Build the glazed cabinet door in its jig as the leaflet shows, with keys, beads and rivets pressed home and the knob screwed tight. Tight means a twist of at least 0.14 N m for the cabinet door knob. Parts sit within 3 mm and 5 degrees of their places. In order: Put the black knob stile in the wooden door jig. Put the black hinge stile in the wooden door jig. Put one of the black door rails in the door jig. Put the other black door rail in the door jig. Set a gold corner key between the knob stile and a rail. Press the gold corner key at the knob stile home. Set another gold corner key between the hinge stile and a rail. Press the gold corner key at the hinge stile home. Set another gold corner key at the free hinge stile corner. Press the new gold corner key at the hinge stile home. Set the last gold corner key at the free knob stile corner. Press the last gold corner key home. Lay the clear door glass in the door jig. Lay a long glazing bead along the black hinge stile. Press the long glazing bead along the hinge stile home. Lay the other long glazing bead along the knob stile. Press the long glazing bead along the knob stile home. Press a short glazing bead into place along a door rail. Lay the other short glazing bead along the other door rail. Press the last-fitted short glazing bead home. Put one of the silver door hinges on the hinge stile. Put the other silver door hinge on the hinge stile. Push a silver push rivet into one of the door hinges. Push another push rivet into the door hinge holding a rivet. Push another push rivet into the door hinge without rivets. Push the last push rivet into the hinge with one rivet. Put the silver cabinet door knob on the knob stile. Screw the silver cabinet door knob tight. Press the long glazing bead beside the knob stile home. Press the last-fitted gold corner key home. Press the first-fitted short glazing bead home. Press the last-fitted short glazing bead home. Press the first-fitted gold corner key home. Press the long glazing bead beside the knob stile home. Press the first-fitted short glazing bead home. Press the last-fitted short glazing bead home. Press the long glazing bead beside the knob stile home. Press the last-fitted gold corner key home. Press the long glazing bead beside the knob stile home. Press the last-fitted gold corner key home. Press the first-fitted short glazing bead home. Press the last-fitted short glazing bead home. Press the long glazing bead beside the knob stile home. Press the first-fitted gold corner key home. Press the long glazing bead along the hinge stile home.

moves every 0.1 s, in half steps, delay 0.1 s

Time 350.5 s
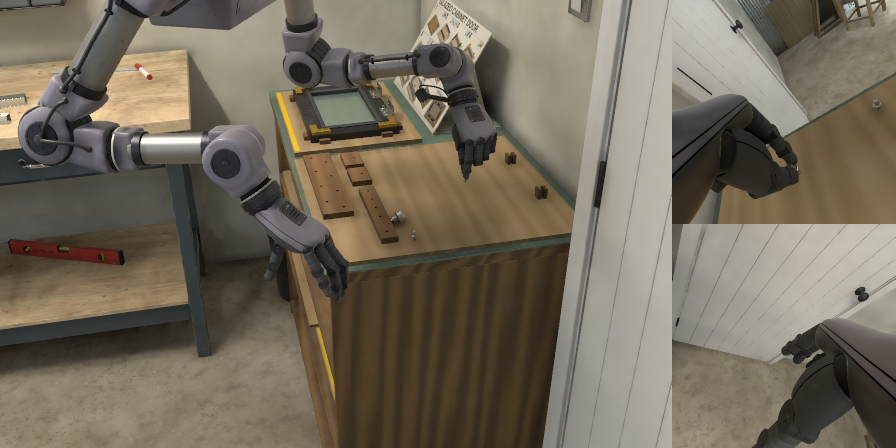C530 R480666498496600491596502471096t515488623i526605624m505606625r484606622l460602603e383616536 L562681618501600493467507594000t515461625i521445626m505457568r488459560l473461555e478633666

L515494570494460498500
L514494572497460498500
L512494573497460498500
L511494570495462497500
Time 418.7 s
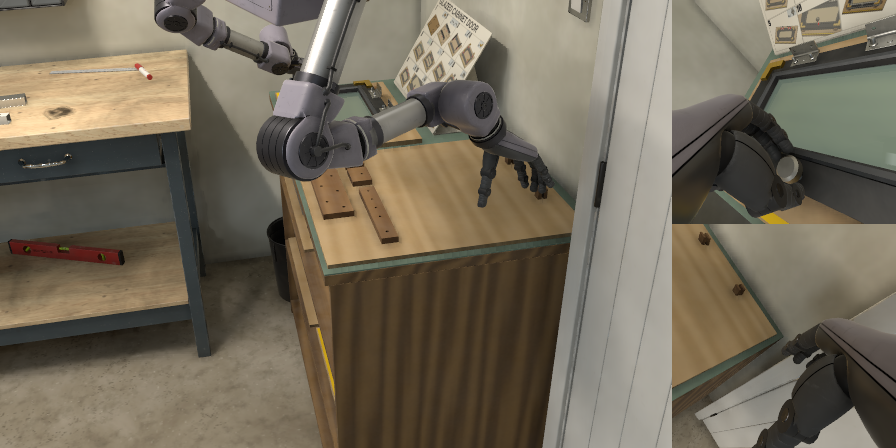C530 R571666563504600491584502554096t515488623i526605624m505606625r484606622l460602603e479616513 L472694758500600499453499412035t515478624i523429625m505428625r489460566l473462559e404608690

L500498504502392500500
L498500504502388502500
L500500502500388502500t500498500i500502500m500503500
L500500500500388502500t500496500i500504500m500505500
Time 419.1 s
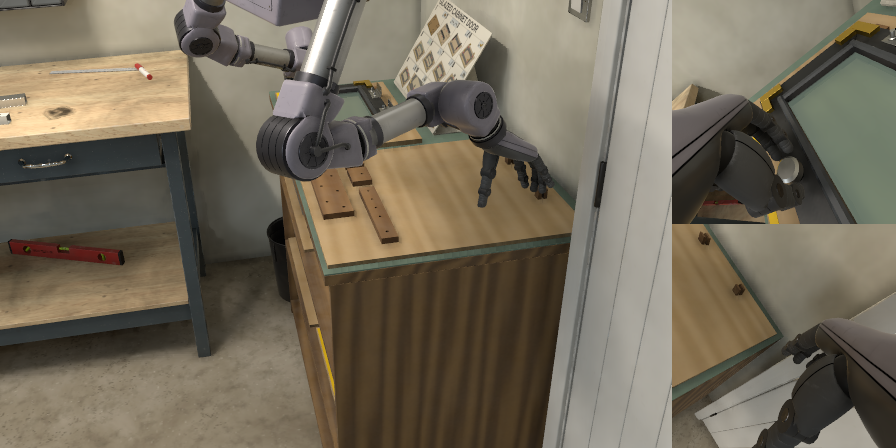C530 R571666563504599491584502554096t515488623i526605624m505606625r484606622l460602603e479616513 L472694759501600499526499404035t515478624i523429625m505428625r489460566l473462559e416620683

L500498500500388504500t500496500m500505500
L500498500500386504500t500496500i500504500m500505500
L500498500500404504500t500501500i500504500m500504500
L498500500500446504500i500504500m500503500
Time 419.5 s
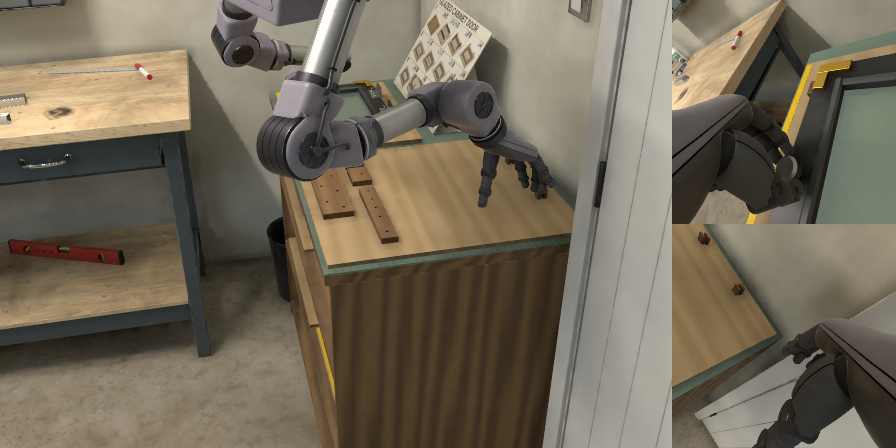C530 R571666563504599491584502554096t515488623i526605624m505606625r484606622l460602603e479616513 L472694759502600500586498449025t515474624i522434625m505435626r489460566l473462559e437627685

L498502500500496502500t501497499i500499500m500501499
L500502500500552502500t501491498i500500499m500503498r500500498l500500499
L500500500500590500500r500500497l500500497
L500498498500608500500t500495499i500501500r500500497
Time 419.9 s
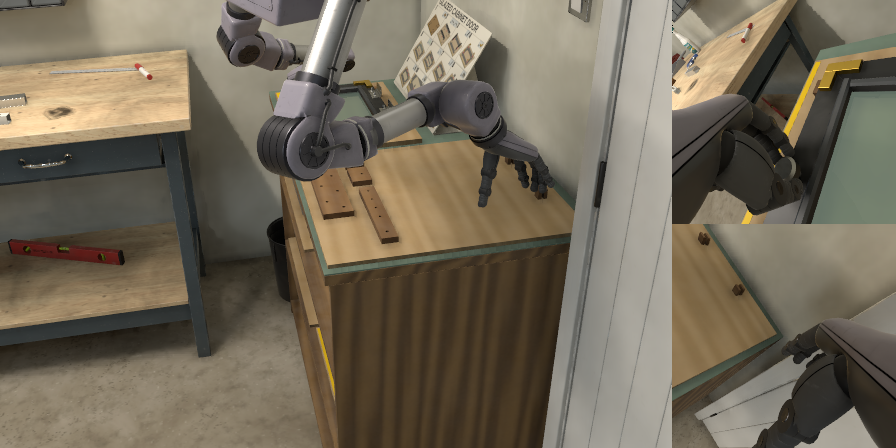C530 R571666563504600491584502554096t515488623i526605624m505606625r484606622l460602603e479616513 L472694759500600499581499441023t515473624i522435624m505436625r489459565l473462559e440627686

L498498500502610500500t499494499i500501500m500504499r500500497l500500498
L500498500502610500500t499493499i500502500r500500497l500500498
L500498500502612498500t499491499i500503500m500504499r500500497l500500498
L500498500502612498500t499490498i500503499m500505498r500500497l500500498
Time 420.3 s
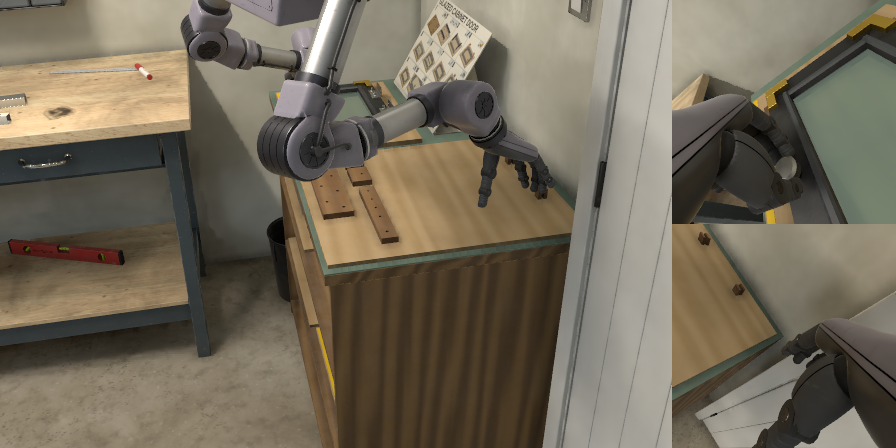C530 R571666563504600491584502554096t515488623i526605624m505606625r484606622l460602603e479616513 L472694759499600499516499401022t516473624i522435625m505436625r489459561l473462555e420622682

L498498500500608498500t499489497i500504499m500506498r500499497l500499498
L498500500500602498500i500503499l500499498
L498498502500594498500r500499498l500499498
L498498502502580498500r500499498l500499498
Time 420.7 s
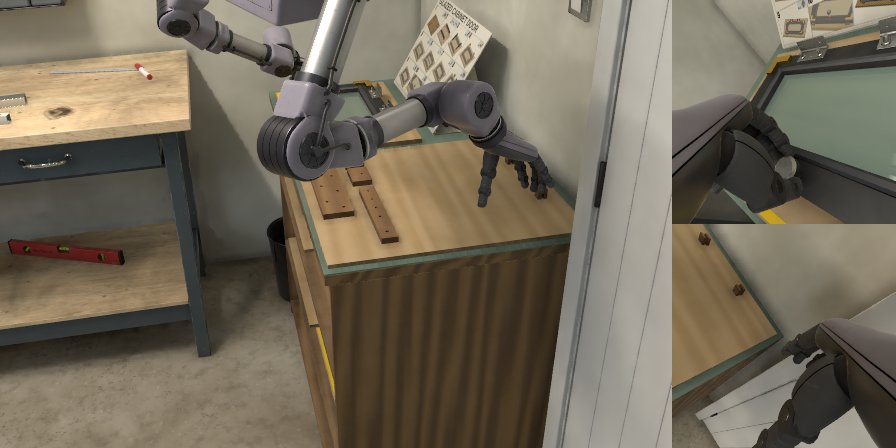C530 R571666563504600491584502554096t515488623i526605624m505606625r484606622l460602603e479616513 L472694758500600499446499416021t515472624i522436625m505436625r488458557l473461553e406610688

L498498502502570498500
L498500502500562500500
L498500502500558500500
L498500502498558500500
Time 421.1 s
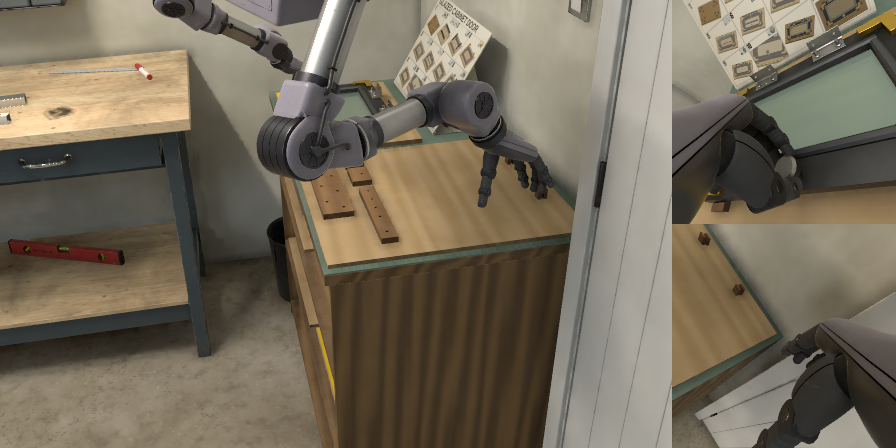C530 R571666563504600491584502554096t515488623i526605624m505606625r484606622l460602603e479616513 L472694758500600500413500451021t515472624i522436625m505436625r488458556l472461551e403601697

L498500502498560500500
L500498502500562500500
L500498502500572500500
L500498502498590500500
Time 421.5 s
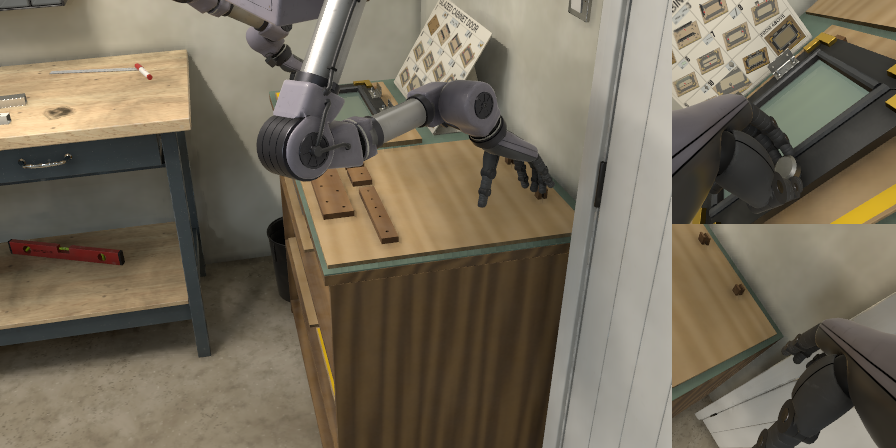C530 R571666563504600491584502554096t515488623i526605624m505606625r484606622l460602603e479616513 L472694758500600501400500492021t516472624i522435625m505436625r488458556l472461551e407596707

L500498502498604500500
L500498502500612500500
L500498502500612500500
L500500502498612502500
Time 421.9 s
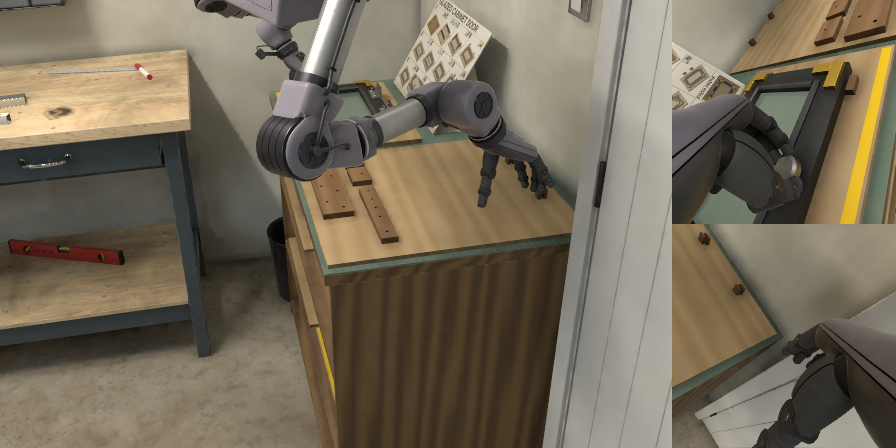C530 R571666563504599491584502554096t515488623i526605624m505606625r484606622l460602603e479616513 L472694758501600501414500551021t516472624i522435625m505436625r488458556l472461551e422603712

L500498500498612502500t498491498i500505499r500499500l500499500
L500498500500610502500
L500498500500610504500
L502498500500610504500
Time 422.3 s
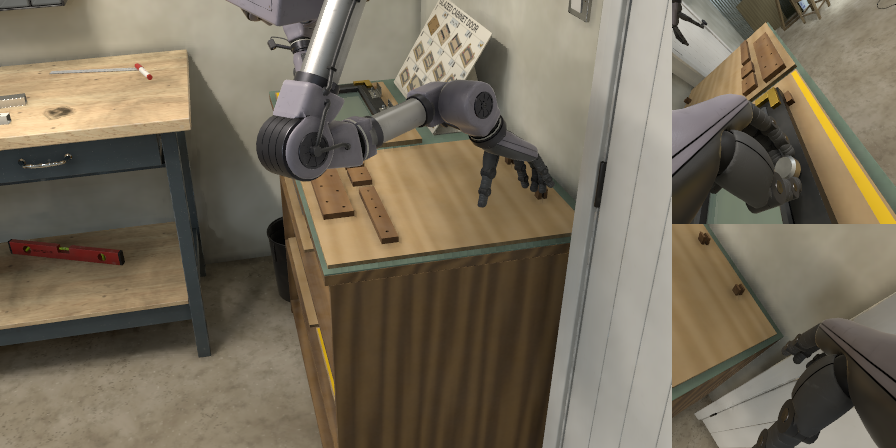C530 R571666563504599491584502554096t515488623i526605624m505606625r484606622l460602603e479616513 L471694758502600501485500599021t514472624i522436625m505436625r488457556l472460551e448609715

L502498500498588504500
L502498500498546504500
hold
L502498500500502502500
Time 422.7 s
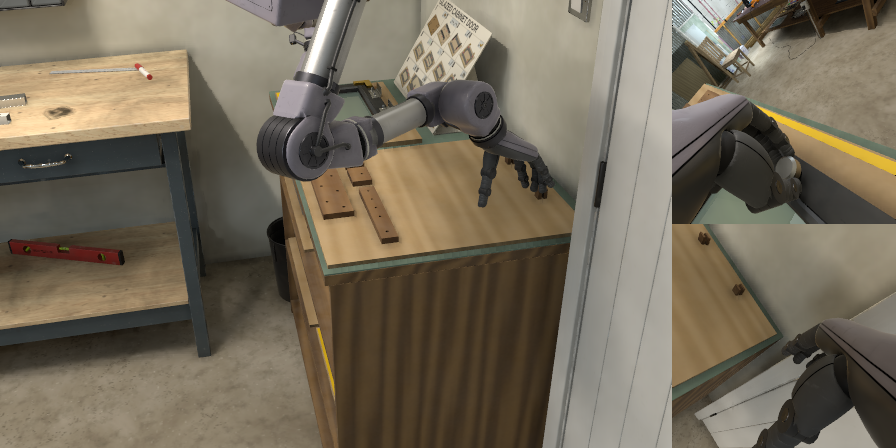C530 R571666563504600491584502554096t515488623i526605624m505606625r484606622l460602603e479616513 L471694758501600500534500594022t514472624i522436625m505436625r488457556l472460551e461612712

Lt500493498i500501499m500504498
L502500498500478500500t500497499m500502499
L502500498500436500500t499500500i500501500m500501500
L500500500500402500500t499500500i500500501m500499500
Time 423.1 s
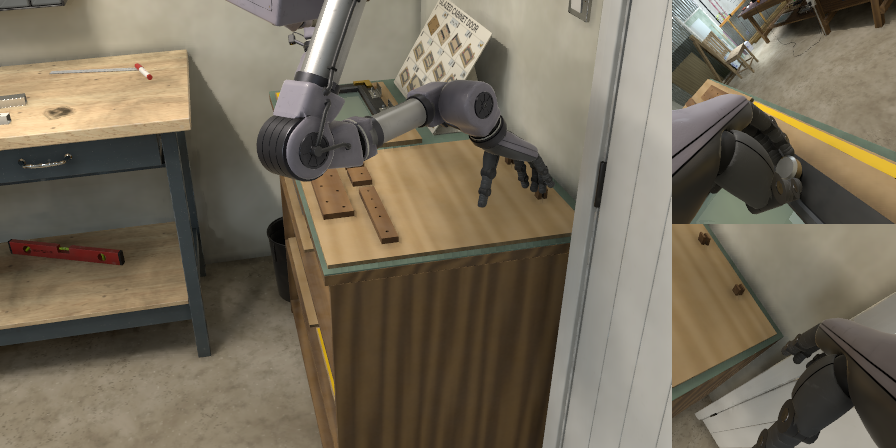C530 R571666563504600491584502554096t515488623i526605624m505606625r484606622l460602603e479616513 L472694758501600500524500597023t514473624i522436624m505436625r488457556l472460551e461612713

L498500500500390500500t501500500i500499500
L498500500500390500500t501500500m500498500
L500498500500390498500t501501500i500499500
L502498500500390496500t500504500i500496500m500495500
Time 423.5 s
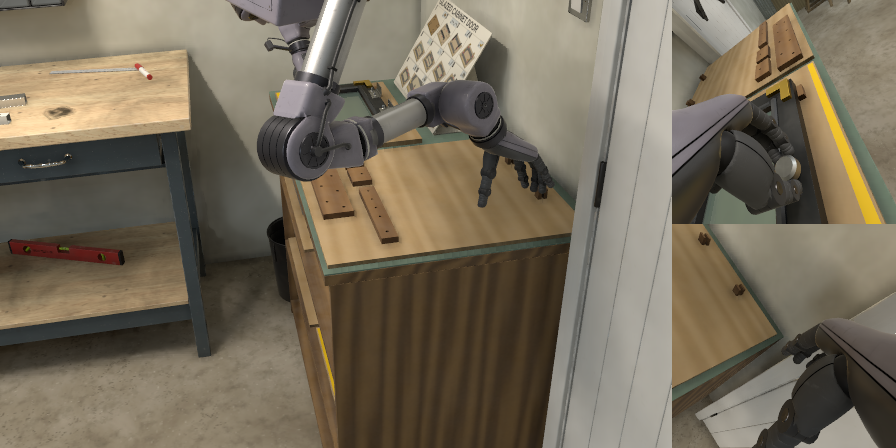C530 R571666563504600491584502554096t515488623i526605624m505606625r484606622l460602603e479616513 L472694758499600501450499587025t514474624i522434625m505434625r488457556l472460551e444609714

L500498500500390496500i500496500m500496500
L500498500500388498500t500502500m500497500r500501502l500501501
L500500500500386498500m500498500r500501505l500501504
L500500498500398498500t501500500i500499500r500501505l501502505
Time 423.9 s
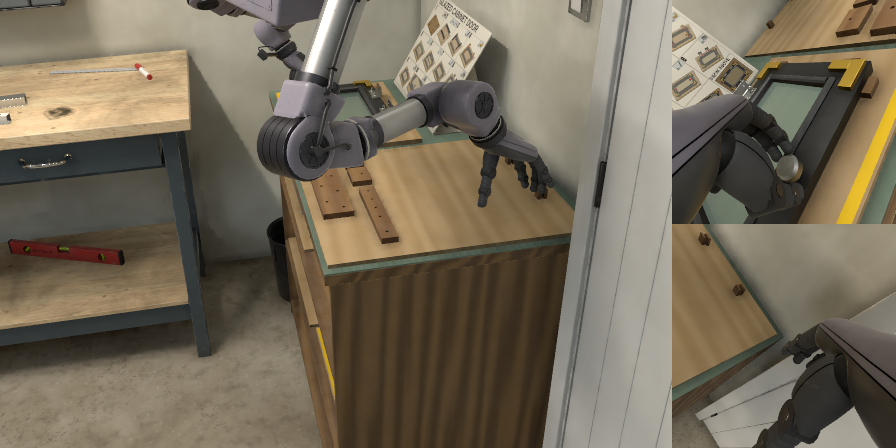C530 R571666563504600491584502554096t515488623i526605624m505606625r484606622l460602603e479616513 L472694758498600500404499527033t514478624i523430625m505430625r488457557l472460552e419601711

L500500498502418496500r500501505l500502506
L502498500502434498500r500501505
L502500500502440498500r500502504
L502500500502442498500r500501503l500500501
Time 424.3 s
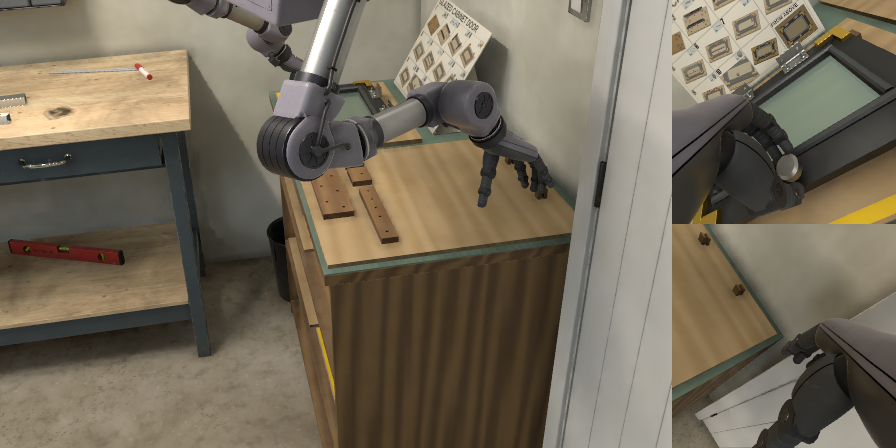C530 R571666563504600491584502554096t515488623i526605624m505606625r484606622l460602603e479616513 L472694758499600499404499471034t515478624i523429625m505429625r489459564l473462558e406596706

L502500500502440498500
L504500500502440500500
L502500500502438500500
L502500500504428500500
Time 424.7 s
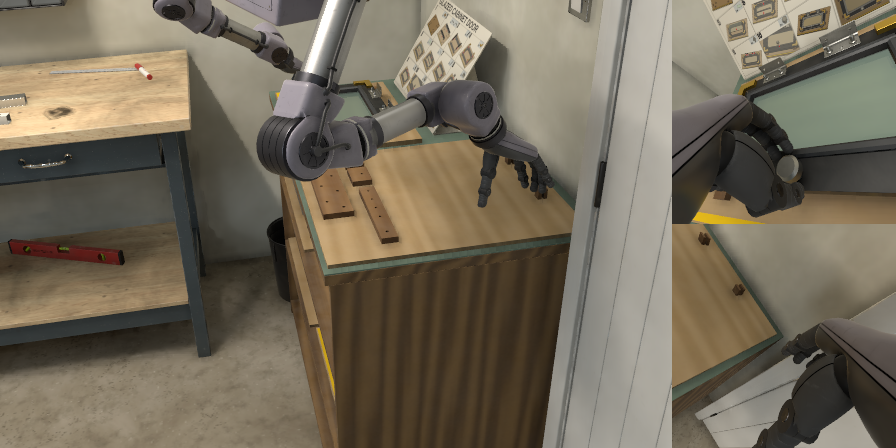C530 R571666563504600491584502554096t515488623i526605624m505606625r484606622l460602603e479616513 L472694758500600498425499434034t515478624i523429625m505429625r489460566l473462559e403602696

L500500502504418500500
L502502502502408500500
L502500502502400500500
L500500502500392502500
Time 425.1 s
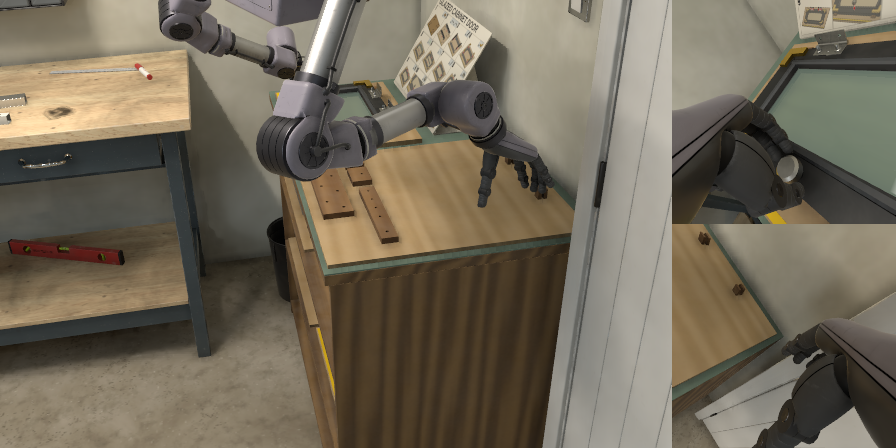C530 R571666563504600491584502554096t515488623i526605624m505606625r484606622l460602603e479616513 L472694759501600499475499403034t515478624i523429625m505429625r489460566l473462559e407611687

L500500500500390502500i500499500
L500500502500390502500t500497500i500502500m500504500
L500500500500390502500t500496500i500503500m500505500
L500498500500390504500t500496500m500505500
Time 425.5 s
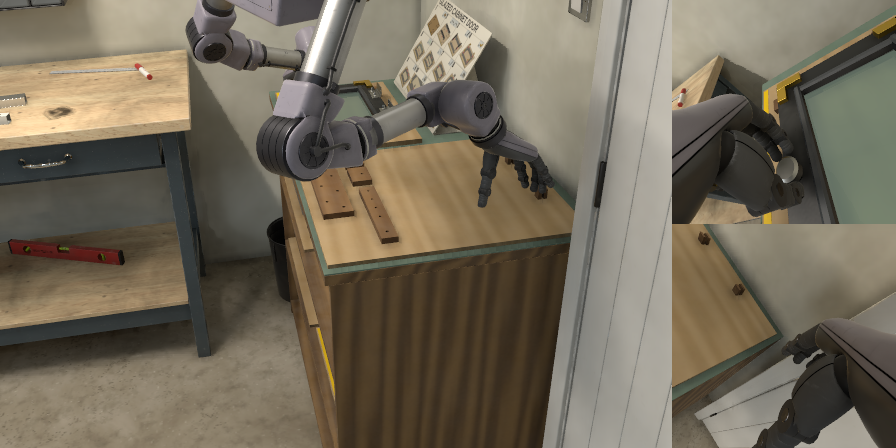C530 R571666563504599491584502554096t515488623i526605624m505606625r484606622l460602603e479616513 L472694759502600500550499413031t515476624i523430625m505431625r489460566l473462559e423623682

L500498500498390504500t500501500i500503500m500505500
L500498500498444502500i500503501
L500498502498528502500i500503501
L498502498500588502500t501500500m500502499
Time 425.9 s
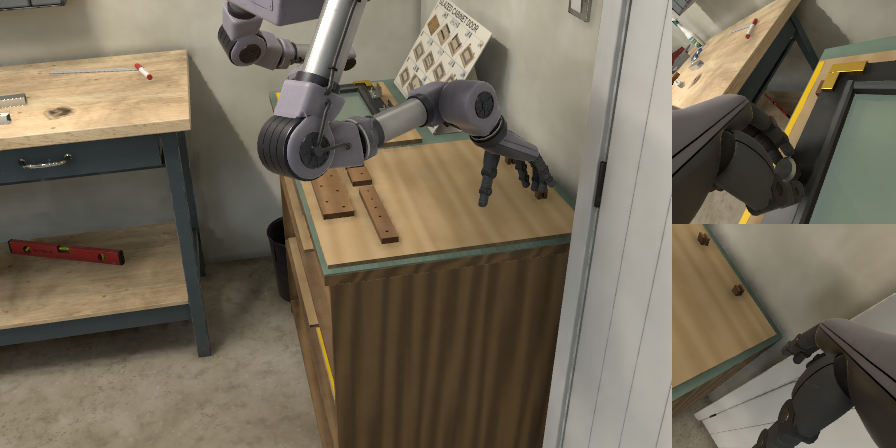C530 R571666563504600491584501554096t515488623i526605624m505606625r484606622l460602603e479616513 L472694759501600500586499450027t515476624i522434625m505435626r489460566l473462559e440627686

L500502498500606502500t501494499i500502499m500504499r500500499
L502500500500612500500t501488498i500504498m500506498r500500497l500500498
L502498500500612498500t501486497i500505498m500507498
L502498500502612498500t500488497r500500497l500500497
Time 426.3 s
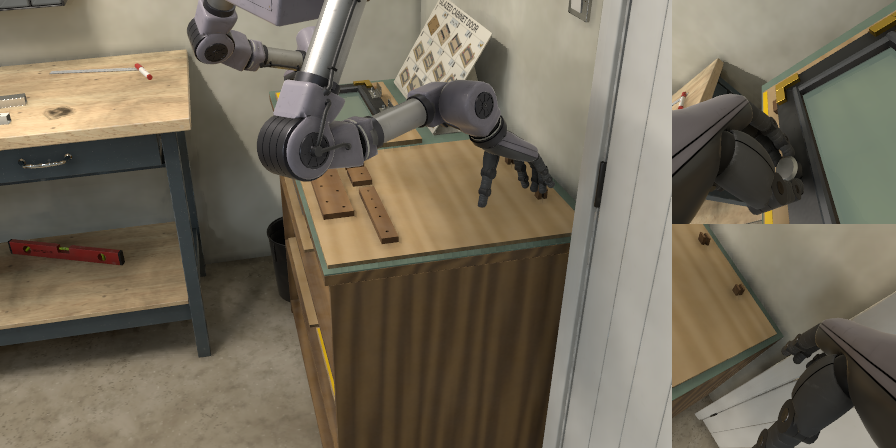C530 R571666563504600491584502554096t515488623i526605624m505606625r484606622l460602603e479616513 L472694759500600499531499405022t516474624i522436625m505438625r489460564l473462558e423624682

L500498500502612498500t500488497r500500497
L500498500500606498500l500500498
L500498500500602498500m500507497r500500497l500500498
L500498500500592498500l500500498
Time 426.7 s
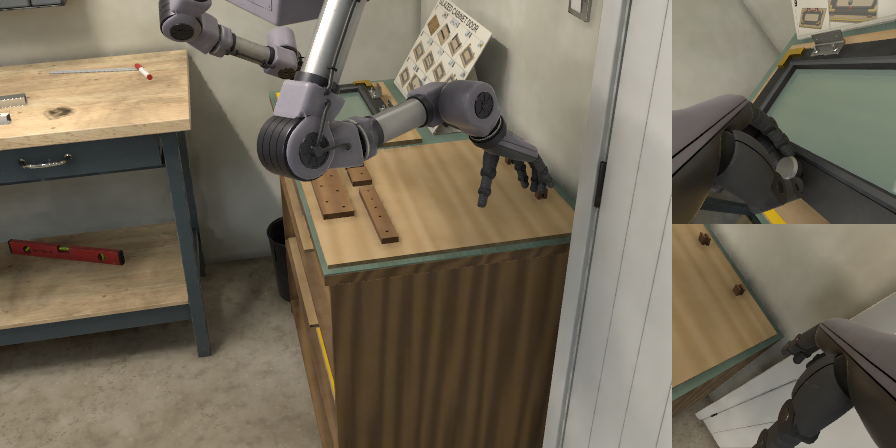C530 R571666563504600491584502554096t515488623i526605624m505606625r484606622l460602603e479616513 L472694758500600500457499410021t516473624i522436625m505438625r489460561l473462555e407612687

L500498500500578498500r500499497l500499498
L500498500500564498500
L498498500500560500500
L498498500500560500500t499489497r500499498l500499498
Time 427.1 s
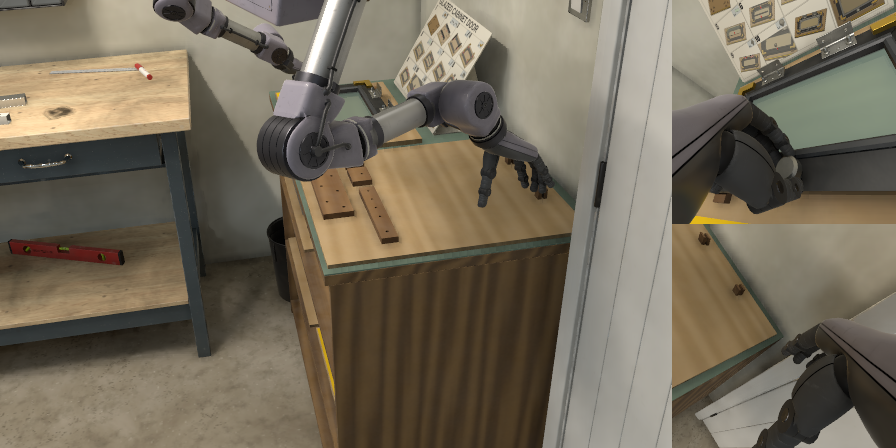C530 R571666563504600491584502554096t515488623i526605624m505606625r484606622l460602603e479616513 L472694758500600500417500444021t516473624i522436625m505438625r488459557l473461553e403603696

L498500500500560500500
L498500500500560500500
L500498500498562500500
L500498500498578502500
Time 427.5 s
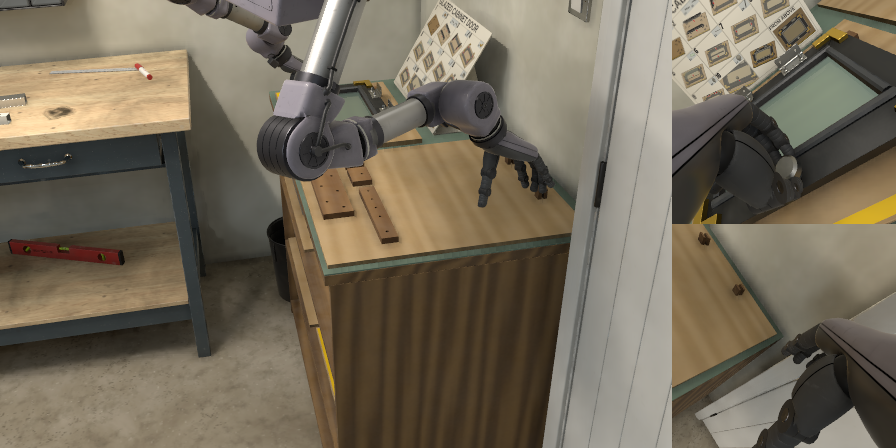C530 R571666563504600491584502554096t515488623i526605624m505606625r484606622l460602603e479616513 L472694758500600501401500483021t516472624i522436625m505437625r488458556l472461551e406596706

L500498500498596500500
L498498500498608500500
L498498500498612500500
L498498500500610502500
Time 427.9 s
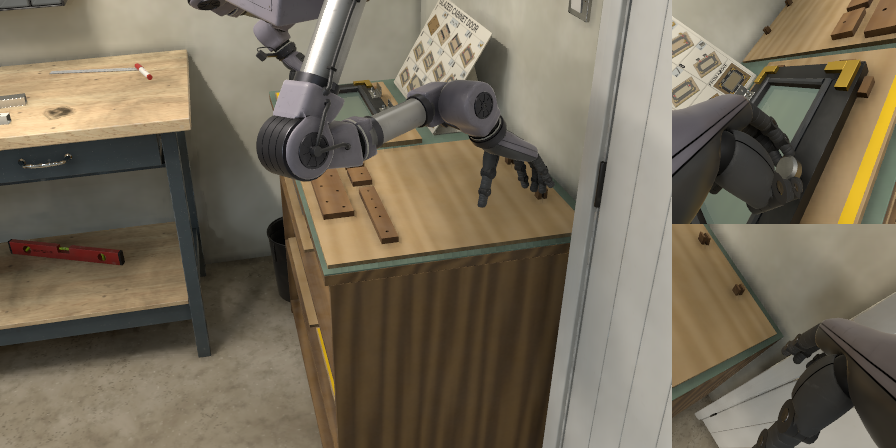C530 R571666563504599491584502554096t515488623i526605624m505606625r484606622l460602603e479616513 L472694758501600501412500548021t515472624i522436625m505437625r488458556l472461551e419601711

L498498502500610502500
L498498502498612502500
L498498500498612504500
L500498500500612504500
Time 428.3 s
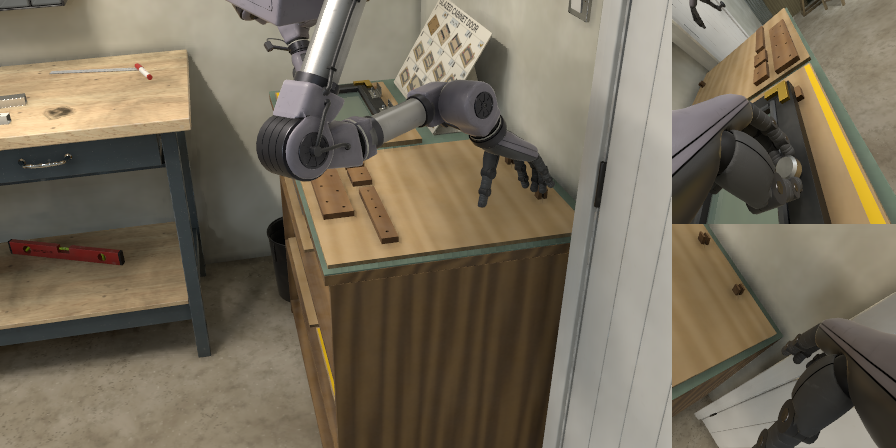C530 R571666563504599491584502554096t515488623i526605624m505606625r484606622l460602603e479616513 L472694758502600500471501596021t515472624i522436625m505437625r488458556l472461551e444609715

L500498500500606504500t500491498m500507497r500499500l500499500
L500498500500540504500t500496499i500502500m500503499
L500498500500458504500t501500500i500499500m500499500r500501500l500501500
L498500500500404504500t499500500r500501500l500501500
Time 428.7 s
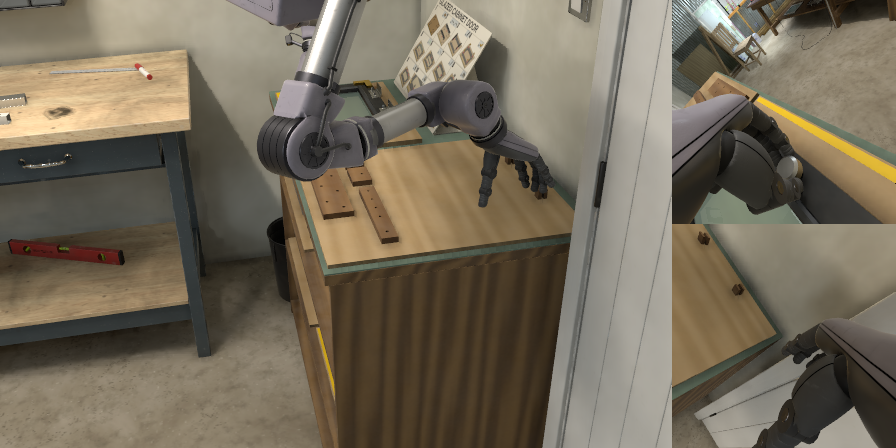C530 R571666563504599491584502554096t515488623i526605624m505606625r484606622l460602603e479616513 L472694758501600500518500598022t515473624i522436625m505437625r488457556l472460551e459611713

L500500500498390502500i500499500m500499500
L500498500498388500500t500501500i500499500
L500498500500388498500t501502500i500497500m500498500
L498498500500388498500t501504500i500496500m500496500
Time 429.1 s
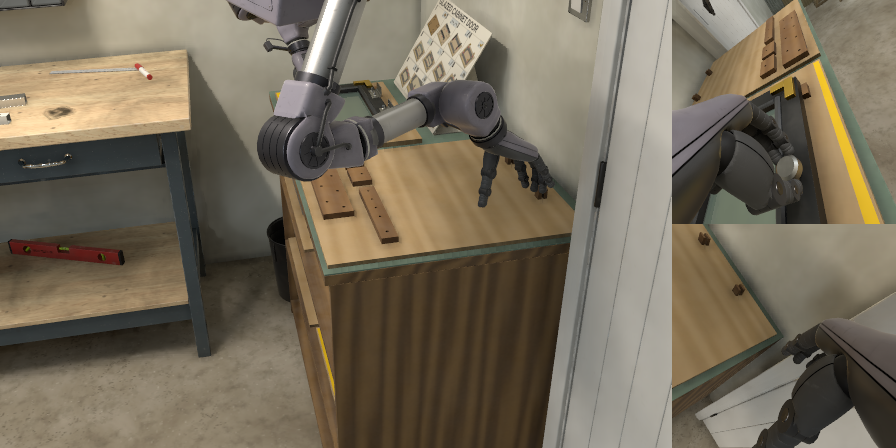C530 R571666563504600491584502554096t515488623i526605624m505606625r484606622l460602603e479616513 L472694758499600500445499584026t515475624i522434625m505435626r488458556l472461551e442609714

L500498500500388498500t500502500
L502498500500386498500m500497500r500501503l500500502
L500500498500388498500i500499500m500497500r500501505l500501505
L500500498500402496500i500499500r500502506
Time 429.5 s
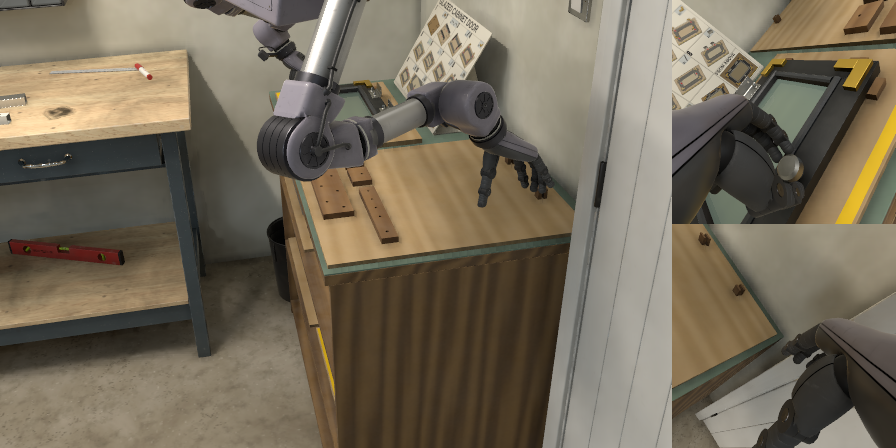C530 R571666563504600491584502554096t515488623i526605624m505606625r484606622l460602603e479616513 L472694759499600500402499521032t515477624i523430625m505431626r488459557l473461552e417600711

L500500498500424496500r500501506l500501505
L502500500502436498500t500501500r500500505l500501504
L502500500502440498500i500499500
L504500500502440498500r500500502
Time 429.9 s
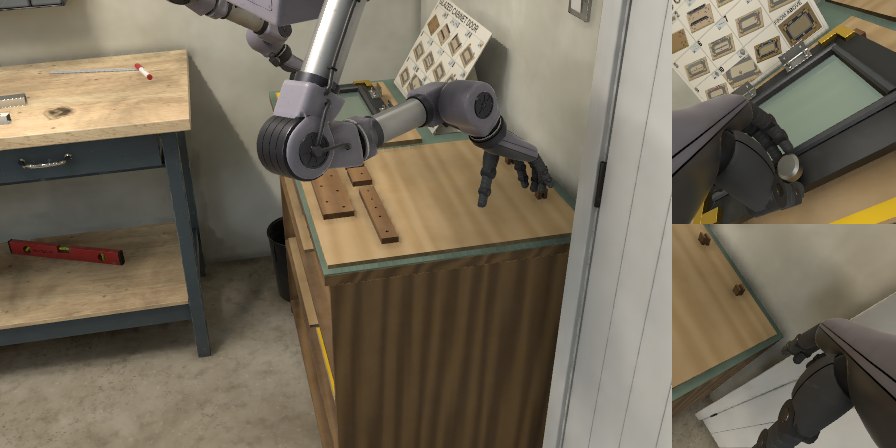C530 R571666563504600491584502554096t515488623i526605624m505606625r484606622l460602603e479616513 L472694758499600499405499468034t515477624i523429625m505429626r489460565l473463559e406596705

L502500500502440500500
L502500500502440500500
L502500500502434500500
L502502500502424500500
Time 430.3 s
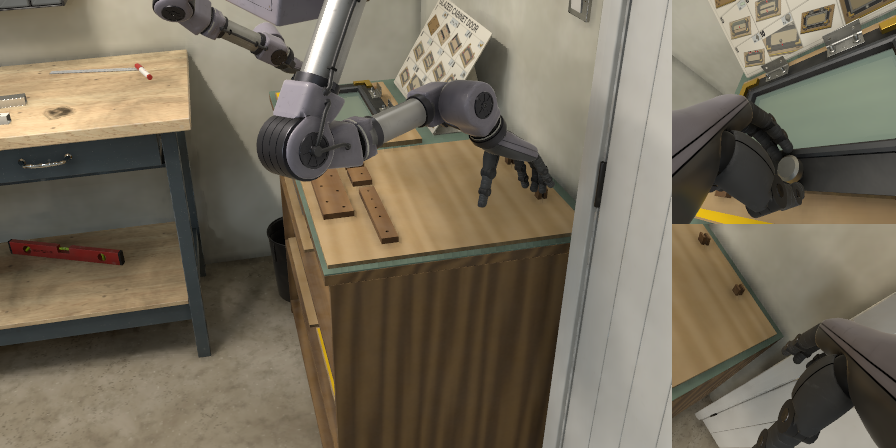C530 R571666563504600491584502554096t515488623i526605624m505606625r484606622l460602603e479616513 L472694758500600499426499432034t515478624i523428625m505429626r489460566l473463559e403603695

L502502502502414500500
L500500502502404500500
L500498504502396500500
L500500502502390502500
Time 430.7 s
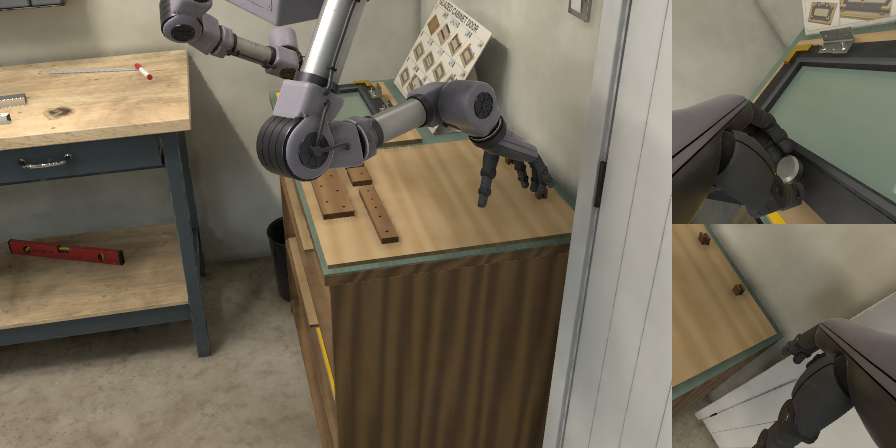C530 R571666563504600491584502554096t515488623i526605624m505606625r484606622l460602603e479616513 L472694759501600499480499402035t515478624i523428625m505429626r489460566l473463559e408612686

L500500500500388502500m500502499
L500500500500388502500t500496500i500504500m500506499
L500500502500388502500m500505500
L502500500500388502500i500504500m500504500
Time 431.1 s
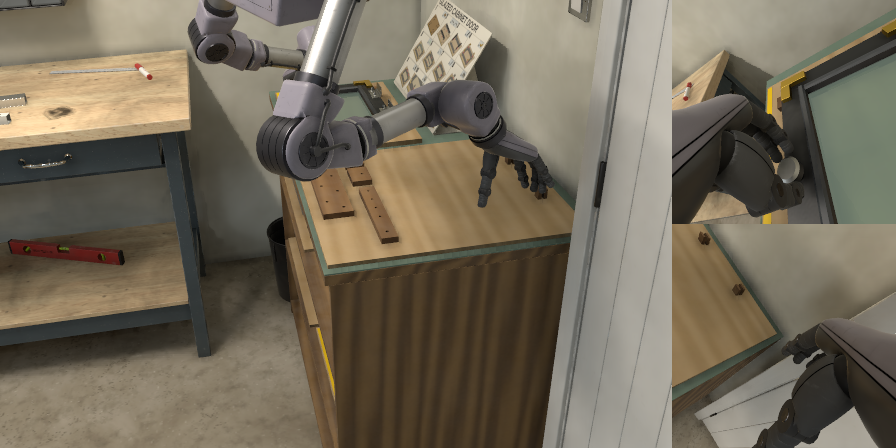C530 R571666563504599491584502554096t515488623i526605624m505606625r484606622l460602603e479616513 L471694759502600499546499411032t515477624i523429625m505431625r489460566l473463559e424624682

L500498500498394504500t500502500i500504500m500504500
L498498500498428504500i500504500m500503500
L500500500t501500500i500499500m500499500
L500504498500494502500t501493499i500500499m500502499r500500499
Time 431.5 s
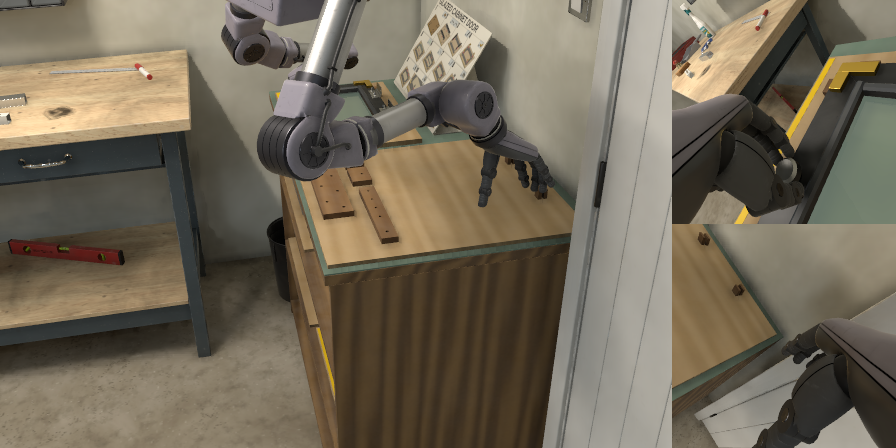C530 R571666563504600491584501554096t515488623i526605624m505606625r484606622l460602603e479616513 L472694759501600500593499462027t515477624i522435625m505436625r489460566l473463559e442627687

Lt501488498i500503499m500504498r500500497l500500498
L500500500t501487497i500505499m500506498
Lr500500497l500500497
L498500500498504500500m500507498r500500497
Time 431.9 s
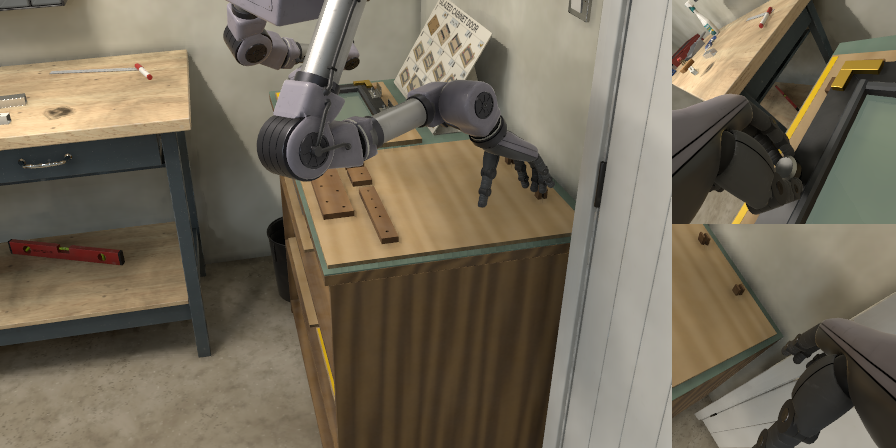C530 R571666563504600491584502554096t515488623i526605624m505606625r484606622l460602603e479616513 L472694759501600500593500463022t515473624i522436624m505436625r489460563l473463557e444628687

L498500502500538500500t501489498r500500497l500500498
L498500502500580500500i500504499r500500497l500500498
L500500500500604500500m500506498r500499497l500500498
L500500500500610500500
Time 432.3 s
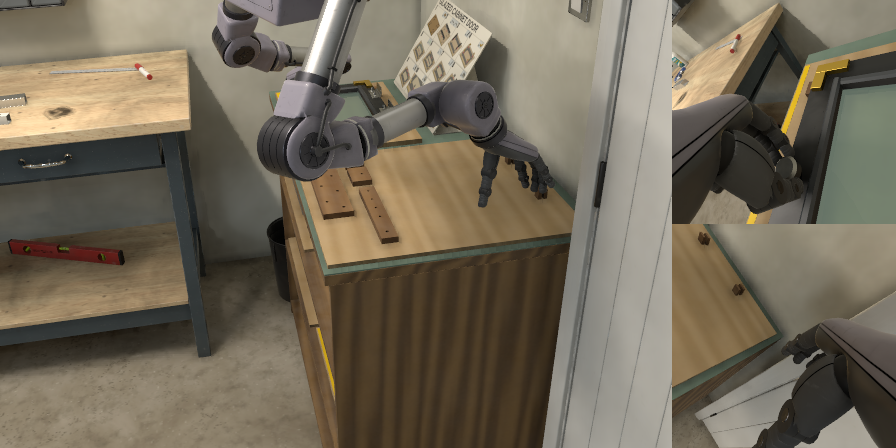C530 R571666563504600491584502554096t515488623i526605624m505606625r484606622l460602603e479616513 L472694759500600500580499440021t516473624i522437624m505437625r489460560l473463555e437627685

L500498500502610498500m500505498r500499498l500499498
L500500500502610498500
L500500500502612498500
L500500500500610498500t499488497r500499499l500499499
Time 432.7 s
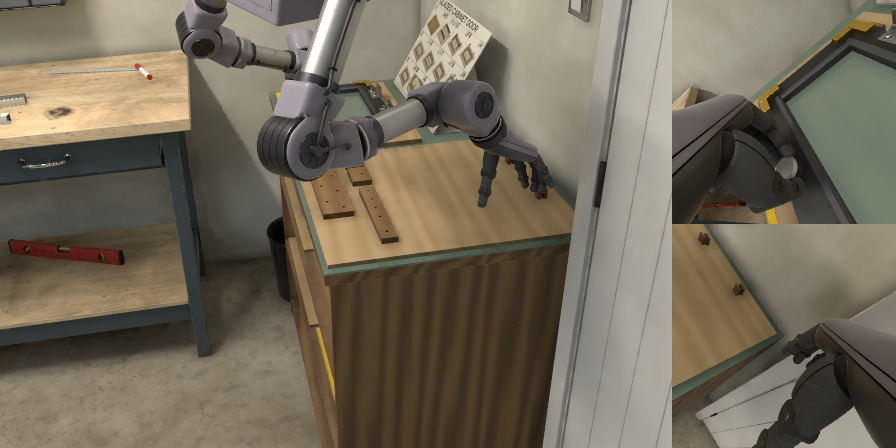C530 R571666563504600491584502554096t515488623i526605624m505606625r484606622l460602603e479616513 L472694759500600500506500400021t516473624i522437624m505437625r488459557l473462553e417621682

L500498500500604498500
L500498500500596498500
L500498500502586498500t499489497r500499499l500499499
L498498500502572498500
